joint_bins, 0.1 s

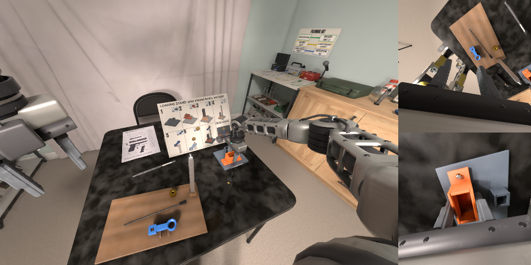R joints 67 50 -90 67 -97 68 -72, 501 -367 753, 0 0 -100, 100 2 0, 39. L joints 111 44 -82 120 -66 101 -66, 334 142 1089, 0 0 -100, 57 -82 0, 50. Torso joints 398. Base. Camera 121 -31 1284, 74 -29 -61, -36 -93 0

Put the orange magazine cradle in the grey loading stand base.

128 128 128 128 128 128 128 130 128 128 128 128 128 128 128 116 128 128 128 128
